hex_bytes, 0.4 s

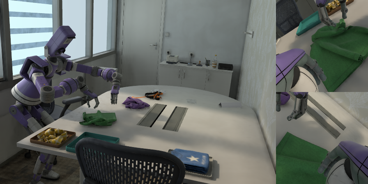R -317 679 2059, 1 100 0, 100 -1 -7, 31, tips 15 24 124, 21 70 125, 4 70 125, -13 71 121. L -170 690 2236, 0 100 0, 4 0 100, 31, tips 15 -24 125, 21 -70 125, 4 -70 125, -12 -71 122. Base. Camera 782, 1 26 97, 100 -6 0

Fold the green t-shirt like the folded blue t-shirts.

A2D5BC9197FC808AD2AD18008008008008008008008008008008008007E96C4916809804A22ACF800800800800800800800800800800800800800800800
